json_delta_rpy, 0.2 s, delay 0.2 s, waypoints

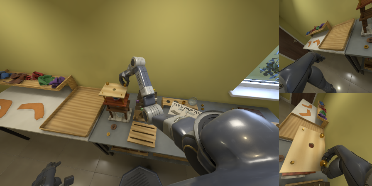R 652 -177 387, 0 0 -100, 87 49 0, 15, tips 13 32 124, 25 63 125, 6 62 124, -10 41 62, -21 40 56. L 297 296 254, 12 4 -99, -95 -28 -13, 96, tips 15 12 123, 21 -106 124, 4 -106 125, -13 -107 122, -28 -104 102. Base. Head -26 46. Camera 106 -36 860, 63 -30 -72, -44 -90 0

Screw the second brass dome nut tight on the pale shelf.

{"right": {"position": {"x": 1.3, "y": 1.1, "z": 0.5}, "rotation": {"roll": -0.4, "pitch": -0.3, "yaw": -44.7}, "grip": 0.01, "thumb": {"thumb_x": 5.2, "thumb_y": 21.2, "thumb_z": -7.4}, "index": {"index_x": -3.1, "index_y": -13.9, "index_z": -4.7}, "middle": {"middle_x": -0.3, "middle_y": -7.9, "middle_z": -2.9}, "ring": {"ring_x": 0.0, "ring_y": 0.4, "ring_z": -4.3}, "little": {"little_x": -0.2, "little_y": 0.5, "little_z": -2.7}}, "left": {"position": {"x": -0.1, "y": -0.1, "z": 0.0}}, "base": {"forward": 0.2, "left": 0.3, "turn_left": 0.0}, "head": {"pan": 0.1, "tilt": 0.0}}
